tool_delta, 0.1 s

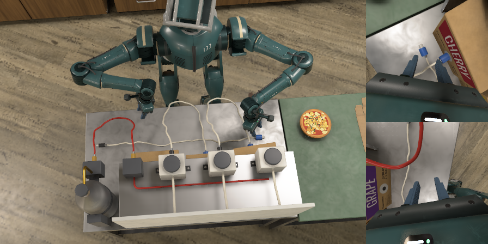R -240 1674 666, -26 95 -19, -39 8 92, 37. L 308 1692 580, 28 94 -20, -55 -2 -84, 44. Base. Camera 1804, -2 94 35, 100 2 0

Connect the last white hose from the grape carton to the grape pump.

R536531533491504515500 L502496503505501488500 B500500500
